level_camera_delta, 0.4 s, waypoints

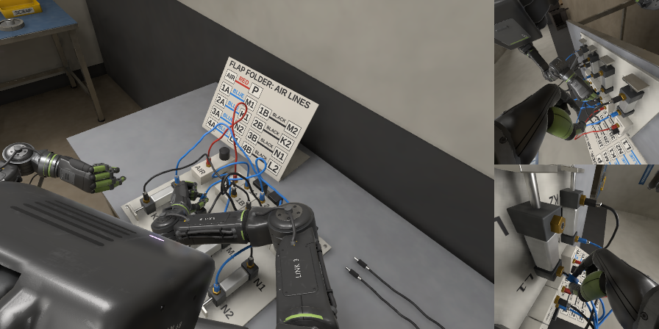R -93 744 587, 66 48 57, -66 0 75, 1, tips 15 35 124, 17 58 126, 6 45 62, -10 44 56, -22 42 51. L -317 650 582, 73 34 60, -64 0 77, 11, tips 15 -28 124, 15 -66 125, 6 -43 74, -10 -40 66, -21 -39 60. Base. Camera 826, 4 71 70, 100 -6 0

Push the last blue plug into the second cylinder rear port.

R498505498500500500499t500514495i502486494m500500500r500500500l500500500 L500500500500500500501t500500500i500500500m500500500r500500500l500500500 B500500500
